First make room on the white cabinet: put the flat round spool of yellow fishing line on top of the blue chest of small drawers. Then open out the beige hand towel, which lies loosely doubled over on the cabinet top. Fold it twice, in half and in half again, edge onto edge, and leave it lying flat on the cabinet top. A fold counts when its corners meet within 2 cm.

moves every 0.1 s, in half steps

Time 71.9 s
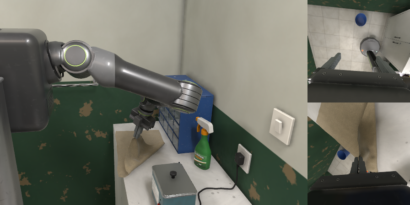C519 R483638522470594516576534445002e527559450 L294553476500600500597500522110e279465412

R567468459492492516500
R572482459490494513500
R571496456490496508500
R567512454495496501500
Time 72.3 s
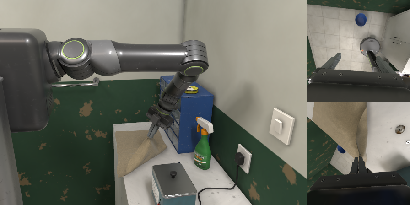C519 R499634513461592508576537446002e529533456 L294553476500600500597500522110e279465412

R562522456501498491500
R556532462507502481500
R550540465509504473500
R546548467509504470500
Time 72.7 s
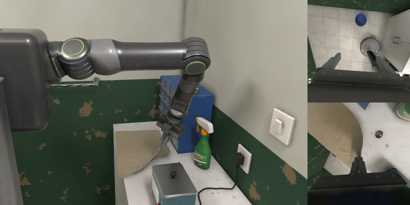C519 R511640506470595511579531446002e530533451 L294553476500600500597500522110e279465412

R544556470507502469500
R539560474505500473500
R532558478501500475500
R527552483497500475500
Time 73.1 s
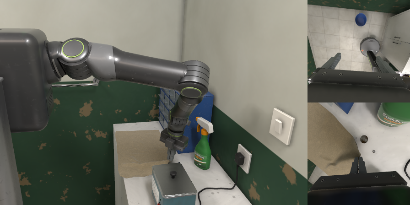C519 R521654499493599515583514446002e528550438 L294553476500600500597500522110e279465412

R520546486495500478510
R513536489496500484506
R510526492497500486518
hold
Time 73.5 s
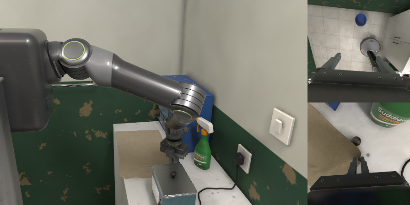C519 R525663497506599512584501446012e524563433 L294553476500600500597500522110e279465412

R500500496499498497521
hold
R499496497
hold
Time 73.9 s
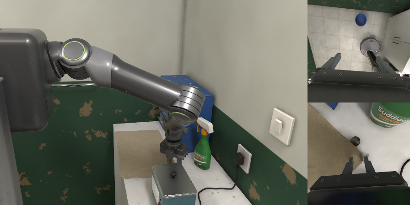C519 R525663497507599512585500447033e524564433 L294553476500600500597500522110e279465412

R498496499500500500509
R498490499
R497478498
R490464497498500499500
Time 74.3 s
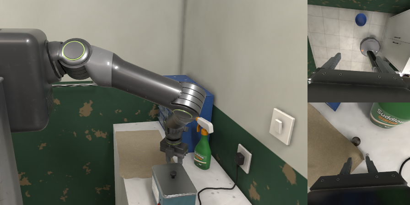C519 R525661497507599512585500447042e525561434 L294553476500600500597500522110e279465412

R478454498497500498500
R452454501493500500500
R430462504490500501495
R413476505491500504500
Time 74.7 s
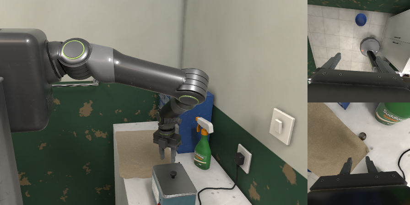C519 R515652498508600506585497447042e528553439 L294553476500600500597500522110e279465412

R401486505491500506492
R395492504493500508500
R399494504495502509500
R420496505498502508500
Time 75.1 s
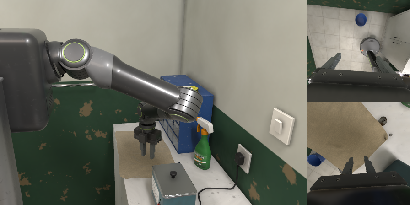C519 R496650499503600502585498447034e523569438 L294553476500600500597500522110e279465412

R444498503499500506500
R469498500
hold
hold
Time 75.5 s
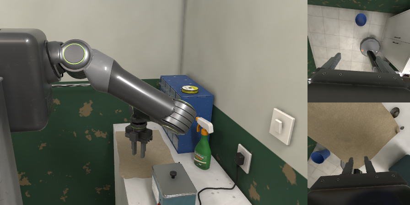C519 R486650500500600500584500446034e519577437 L294553476500600500597500522110e279465412

hold
R483514485500500500487
R466528472500500500473
R452538464
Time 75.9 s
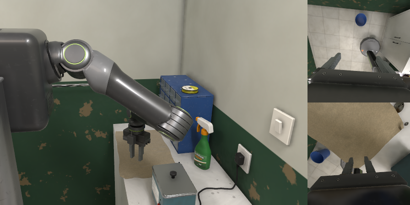C519 R482653497500600500584501446034e515583433 L294553476500600500597500522110e279465412

R447544461500500500466
R459542471
R480536483
R494532494
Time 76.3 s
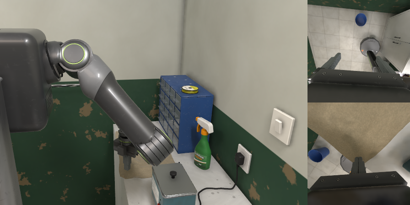C519 R474662491500600500584500446000e501597424 L294553475500600500597500522110e279465412

R499528497
R496518491
R490506482
R486500473
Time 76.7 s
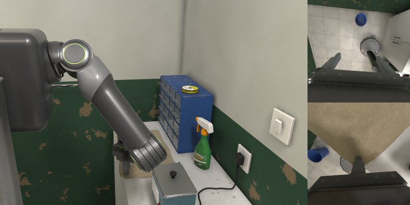C519 R473667490499600500584501446000e497600421 L294553476500600500597500522110e279465412

R482498468
R479498466
R479498466
R481494470
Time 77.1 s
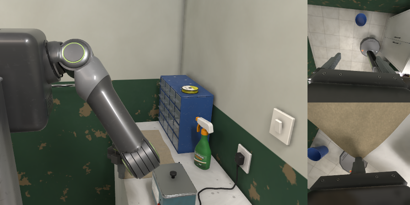C519 R468666483500600500584500446000e491601414 L294553476500600500597500522110e279465412

R486486477
R495468490
R501452505
R508444526
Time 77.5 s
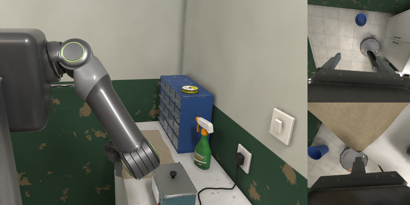C519 R467661480500600500584500446000e494598413 L294553475500600500597500522110e279465412

R514444546498498499512
R521458566
R524476580500500500520
R522488576502502501500
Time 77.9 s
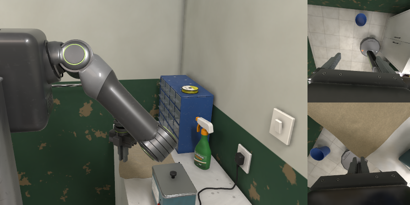C519 R471651495500600500585500447019e506595431 L294553476500600500597500522110e279465412

R516494559
R509496531
hold
hold
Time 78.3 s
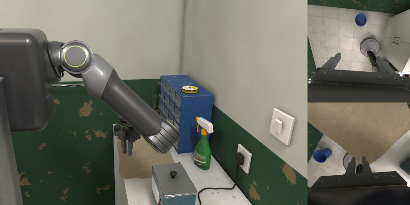C519 R473650503500600500584500446020e508594439 L294553476500600500597500522110e279465412

hold
R495500516
R492500537502500501503
R484500565
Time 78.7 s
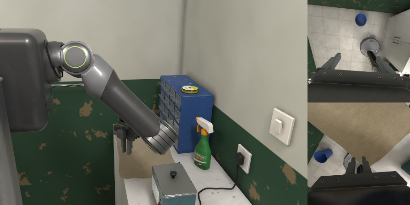C519 R472650507500600501584501446020e506597442 L294553475500600500597500522110e279465412

R478500587502500501505
R475500599502500501500
R474500601
R474500601503500499500
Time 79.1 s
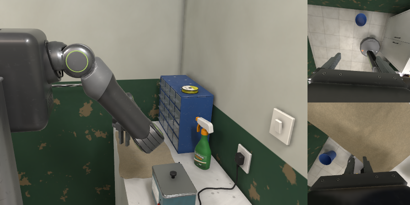C519 R468650525499600501584502446025e495606460 L294553476500600500597500522110e279465412

R475500602504500500504
R474500604
R474500604504500498500
R474500604
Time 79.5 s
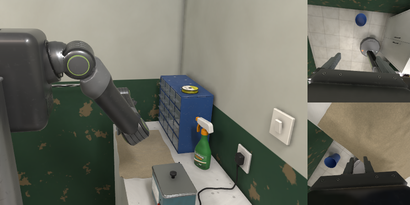C519 R461651552499600503584503446029e482609481 L294553476500600500597500522110e279465412

R474500604504500498503
R474504601505500496500
R475508599506500494500
R474514597510500492500
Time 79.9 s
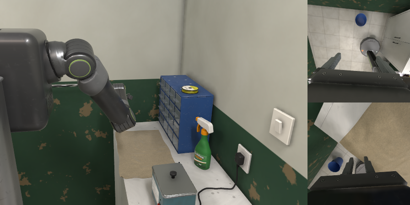C519 R456652572501600505584502446032e468605500 L294553476500600500597500522110e279466411

R474520589511500490500
R478518566510500492500
R488510542508500495500
R497504517
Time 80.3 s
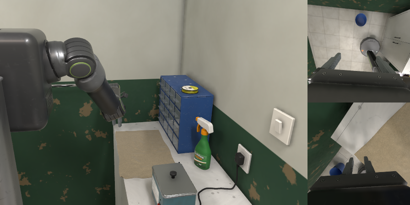C519 R450656591507599511585500447032e457600512 L294553476500600500597500522110e278466411

R501500503503500499500
hold
hold
R501508498497500501500
